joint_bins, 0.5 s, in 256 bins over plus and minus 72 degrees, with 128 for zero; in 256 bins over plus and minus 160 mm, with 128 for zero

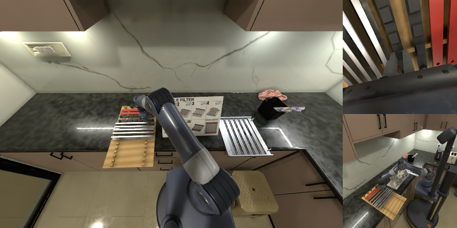R joints -36 73 49 0 58 -56, 554 360 35, 0 0 -100, 100 4 0, 15. Torso joints 575. Base. Head 0 52. Camera 17 155 786, 62 0 -78, 0 -100 0

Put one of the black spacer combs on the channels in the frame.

128 123 130 128 131 128 0 128 128 128 128 128 128
